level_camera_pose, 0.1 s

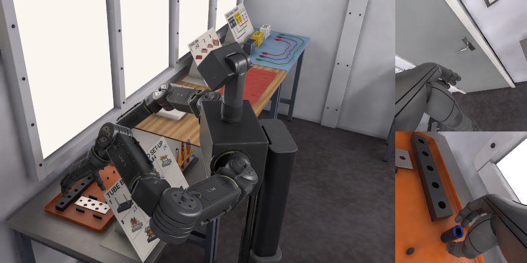R -414 1177 1527, 0 100 0, -97 0 -26, 33, tips 13 17 105, 20 62 106, 5 62 105, -9 34 56, -18 33 50. L -285 774 909, 0 100 0, 99 0 12, 81, tips 13 10 103, 18 -89 104, 3 -90 105, -11 -90 102, -24 -88 86. Base. Camera 2071, 2 53 85, 100 -4 0
R396794632500600500403500474033t500500500i500500500m500500500r500500500l500500500 L429693477500600500599500512081t500500500i500500500m500500500r500500500l500500500 B500500500

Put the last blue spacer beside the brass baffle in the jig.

R396795632500600500403500474032t500499500i500501500
